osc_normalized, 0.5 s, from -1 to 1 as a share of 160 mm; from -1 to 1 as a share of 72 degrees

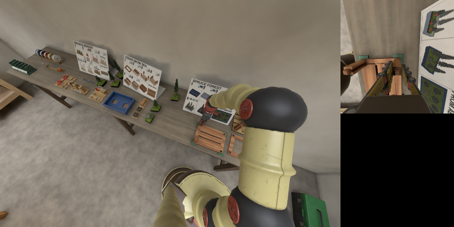R 485 273 103, 0 0 -100, 96 28 0, 25. Base. Camera 28 236 928, 37 30 -88, 62 -78 0

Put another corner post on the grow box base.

[0.009, 0.002, -0.027, 0.000, 0.000, 0.000, 1.00, 0.000, 0.000, 0.000]
